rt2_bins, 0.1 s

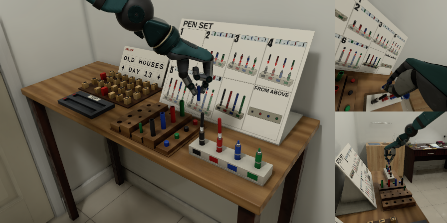R 667 -173 968, 9 -3 -100, 95 -30 9, 0, tips 16 38 124, 16 56 125, 7 45 63. Camera 322 -692 1257, 39 78 -48, 88 -48 -7

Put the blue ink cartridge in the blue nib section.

0 132 111 128 128 128 122 255 128 128 128 128 128 128 128 128 128
